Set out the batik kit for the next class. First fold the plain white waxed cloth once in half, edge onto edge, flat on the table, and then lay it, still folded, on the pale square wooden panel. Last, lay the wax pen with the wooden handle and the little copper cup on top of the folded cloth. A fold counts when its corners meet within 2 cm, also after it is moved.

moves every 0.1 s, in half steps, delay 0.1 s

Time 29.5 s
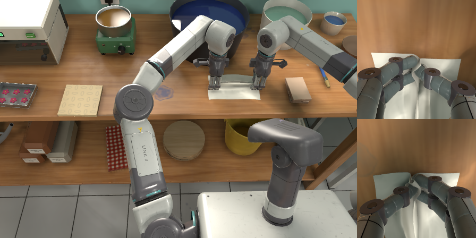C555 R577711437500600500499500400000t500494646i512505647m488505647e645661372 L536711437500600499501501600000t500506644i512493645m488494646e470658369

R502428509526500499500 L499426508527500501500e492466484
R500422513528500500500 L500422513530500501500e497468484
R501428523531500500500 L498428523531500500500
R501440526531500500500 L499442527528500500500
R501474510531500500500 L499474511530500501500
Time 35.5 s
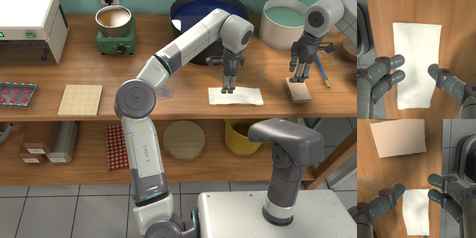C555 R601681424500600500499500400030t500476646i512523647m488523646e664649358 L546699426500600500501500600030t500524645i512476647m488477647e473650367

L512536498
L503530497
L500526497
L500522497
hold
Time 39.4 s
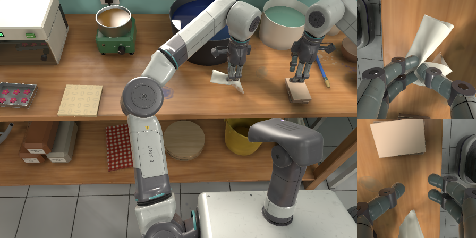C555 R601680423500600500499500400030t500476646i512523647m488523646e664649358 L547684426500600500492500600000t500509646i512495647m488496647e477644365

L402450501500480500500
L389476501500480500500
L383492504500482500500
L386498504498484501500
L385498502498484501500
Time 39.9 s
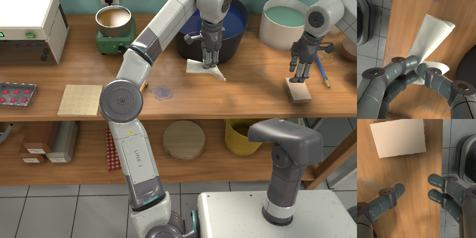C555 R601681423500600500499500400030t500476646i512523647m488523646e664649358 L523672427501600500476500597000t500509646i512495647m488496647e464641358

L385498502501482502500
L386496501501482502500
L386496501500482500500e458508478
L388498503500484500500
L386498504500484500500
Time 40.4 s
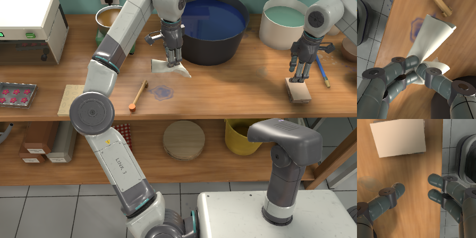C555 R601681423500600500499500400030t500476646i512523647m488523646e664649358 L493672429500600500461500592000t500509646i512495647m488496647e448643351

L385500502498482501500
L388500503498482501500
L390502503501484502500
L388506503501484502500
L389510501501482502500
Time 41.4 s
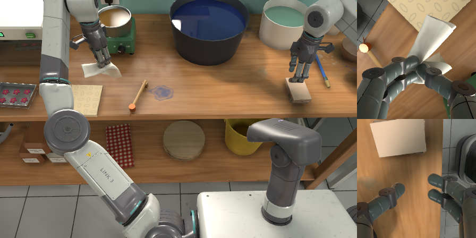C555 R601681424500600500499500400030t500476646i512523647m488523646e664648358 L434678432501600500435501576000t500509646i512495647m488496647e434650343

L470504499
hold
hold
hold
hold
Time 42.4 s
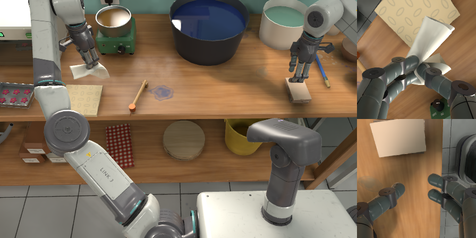C555 R601681424500600500499500400030t500476646i512523647m488523646e664648358 L426679433500600500431500573000t500509646i512495647m488496647e434651343

hold
hold
hold
L490520485
L478542474
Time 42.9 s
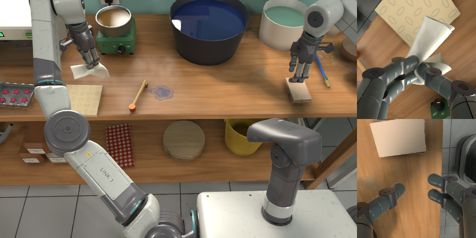C555 R601681424500600500499500400030t500476646i512523647m488523646e664648358 L426679433500600500431500573000t500509646i512495647m488496647e434651343

L461554460
L456550453
L451548447
L449546446
L452542449
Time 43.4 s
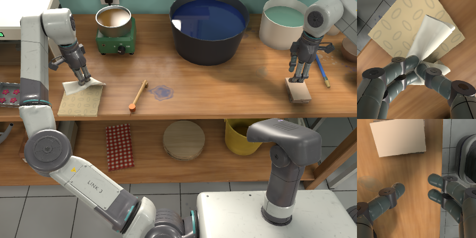C555 R600681423500600500499500400030t500476646i512523647m488523646e664648358 L416692423500600500431500573000t500509646i512495647m488496647e422658331

L460540455
L476538471
L493534488
L500534497
L506532501
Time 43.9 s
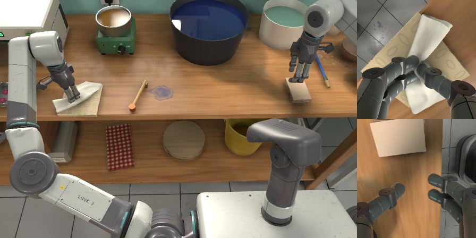C555 R601681423500600500499500400030t500476646i512523647m488523646e664648358 L407703415500600500431500573000t500509646i512495647m488496647e415666322

L504518499
hold
hold
hold
Li500508496
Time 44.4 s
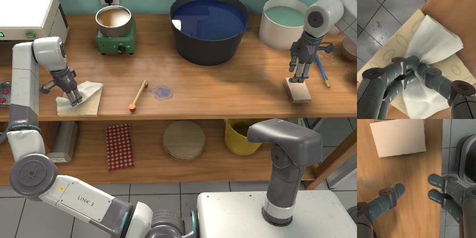C555 R601681423500600500499500400030t500476646i512523647m488523646e664648358 L408708415500600500431500573000t500509646i512495647m488496647e415667322

Lt500496497i500501498m500502498
Lt500510500i500487500m500487500
Lt500519500i500478500m500479500
Lt500521500i500479500m500476500
Lt500519500i500480500m500478500
Lt500514500i500486500m500484500
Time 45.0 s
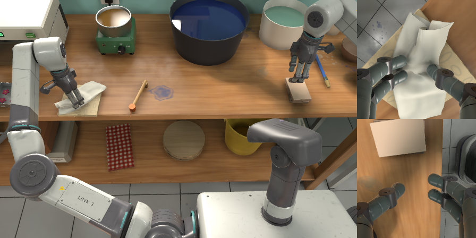C555 R601681423500600500499500400030t500476646i512523647m488523646e664648358 L407708415500600500431500573031t500525645i512477646m488478646e415667322

Li500489500m500488500
Lt500504500i500495500m500495500
Lt500493500i500505500m500505500
Lt500487498i500511499m500511499
Lt500486498i500512499m500512499
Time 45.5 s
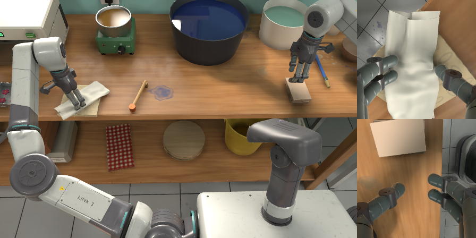C555 R601681423500600500499500400030t500476646i512523647m488523646e664648358 L407708415500600500431500573045t500532645i512469646m488469646e415667322

L502498499
Lt500494500i500506500m500506500
L503492497i500504500m500505500
L503470497500498500500t500496500i500505500m500505500
L506442498500496500500t500498500i500503500m500503500
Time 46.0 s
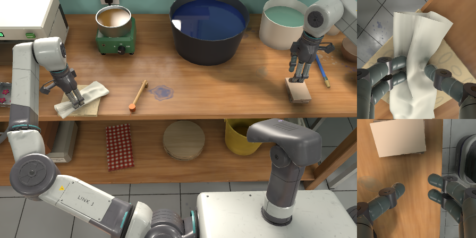C555 R601681424500600500499500400030t500476646i512523647m488523646e664648358 L407708415500600500431500573021t500519643i512481645m488481645e415667322

L523418499500492500500t500500501
L544410500500486500500t500508502i500493502m500494502
L574430501501480502500
L596458503500476500500
L612478503500476500500
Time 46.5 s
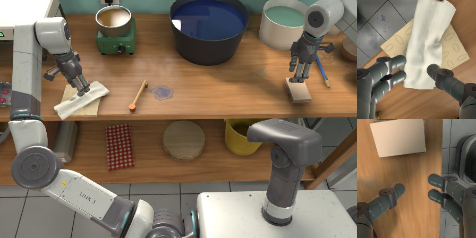C555 R601681423500600500499500400030t500476646i512523647m488523646e664648358 L418690415500600501423500564029t500524645i512478647m488478647e418661325

L615486503500476500500
L613490502500476500500m500499500e519482526
L613490502499476498500e523478530
L611490501499476498500e525480534
L603492502500478500500e527482535
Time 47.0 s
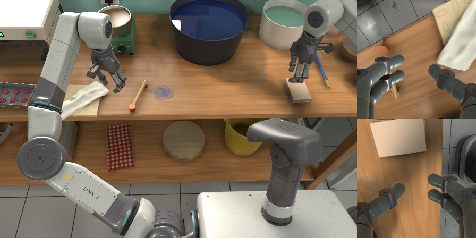C555 R601681424500600500499500400030t500476646i512523647m488523646e664648358 L447687416500600500411500546031t500525645i512476647m488476647e421658329

L585494502500482500500e525486534
L562492503502488499500e521488525
L534496500500492497500
hold
L500496497500500500500
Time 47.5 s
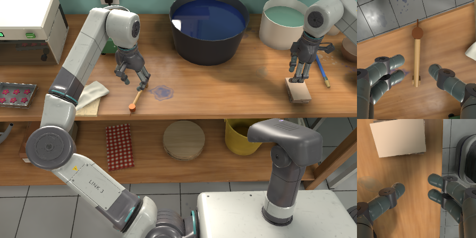C555 R601681424500600500499500400030t500476646i512523647m488523646e664648358 L464687417500600500406500534032t500525645i512476647m488476647e426654334

hold
L502500499
L503520503500498500500
L504542507500496500500
L502558509500496500500
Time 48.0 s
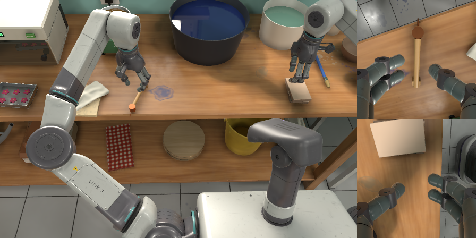C555 R601681423500600500499500400030t500476646i512523647m488523646e664648358 L464690418500600500406500533032t500525645i512476647m488476647e426654334

L502560509500496500500
L501554504
L501542502
L502534499
L502532499
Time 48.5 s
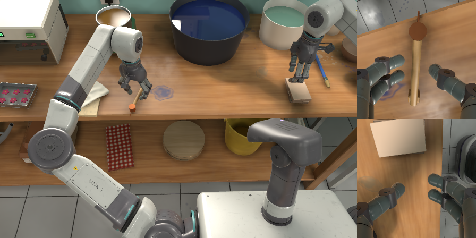C555 R601681424500600500499500400030t500476646i512523647m488523646e664648358 L464704420500600500405500531032t500525645i512476647m488476647e424660335

L502520499
hold
hold
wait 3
L499496498
hold
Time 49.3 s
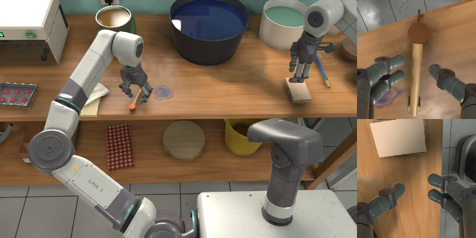C555 R601681423500600500499500400030t500476646i512523647m488523646e664648358 L464708420500600500405500531032t500525645i512476647m488476647e423661335

hold
hold
Lt500496500i500505500m500506500
hold
Lt500496500i500506500
Lt500496500i500506500m500506500
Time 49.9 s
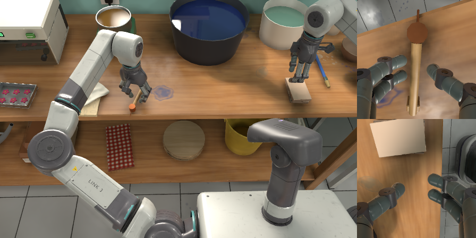C555 R601681424500600500499500400030t500476646i512523647m488523646e664648358 L464708420500600500405500531024t500522645i512480647m488481647e423661335

Lt500496500i500506500m500506500
Lt500496501i500506500m500506500
Lt500496501i500506500m500506500
Lt500495500i500506500m500506500
Lt500494500i500506500m500506500
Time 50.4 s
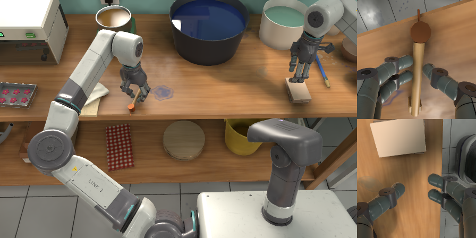C555 R601681423500600500499500400030t500476646i512523647m488523646e664648358 L464708420500600500405500531011t500516646i512488647m488488647e423661335

Lt500496498i500503498m500503498
Lt500491496i500506497m500506497
Lt500486494i500510495m500510495
Lt500486494
Li500511495m500511495
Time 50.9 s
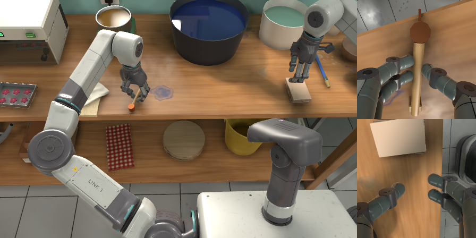C555 R601681424500600500499500400030t500476646i512523647m488523646e664648358 L464708420500600500405500531008t500514646i512489647m488489647e423661335

hold
hold
L500470497
L495442497500504500500e511478504
L470428499502512499500
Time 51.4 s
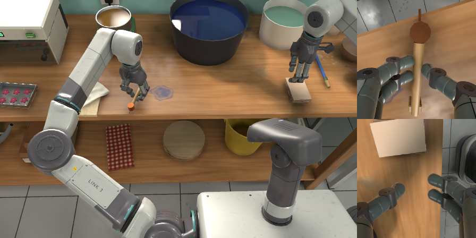C555 R601681424500600500499500400030t500476646i512523647m488523646e664648358 L464705420500600499405500531008t500514646i512489647m488489647e423661335

L441434498500520500500
L411460499500526500500
L395482499500530500500
L387494498501530502500
L388496497501530502500
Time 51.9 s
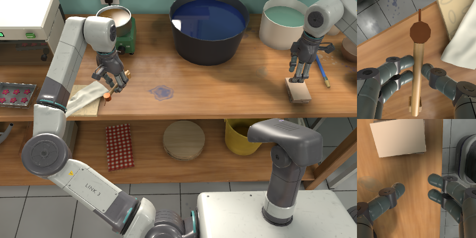C555 R601681424500600500499500400030t500476646i512523647m488523646e664648358 L444694420501600500414501551008t500514646i512489647m488489647e422659332

L388494497501530502500e497500497
L392496496498530501500
L409502498501526502500
L431516498501522502500
L459528498501514502500
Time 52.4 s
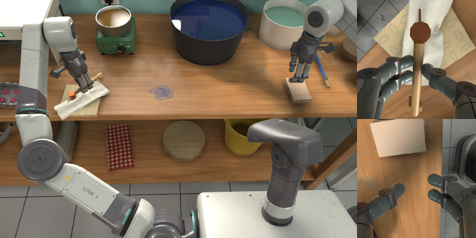C555 R601681423500600500499500400030t500476646i512523647m488523646e664648358 L416695420501600500429500571008t500514646i512489647m488489647e420661329

L485538497501508502500
L500536497
L503528497
L503512497
hold
